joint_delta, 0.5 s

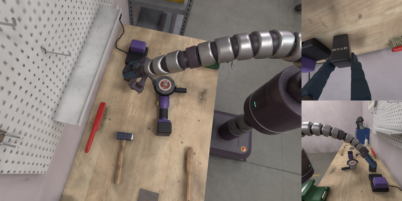R joints 20 28 -19 8 -27 10 47, 895 30 85, 63 -10 -77, 17 99 0, 57. Torso joints 355. Camera 679 521 1074, 4 -35 -94, -98 -22 4

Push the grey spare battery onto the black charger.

R499500499501499500503472
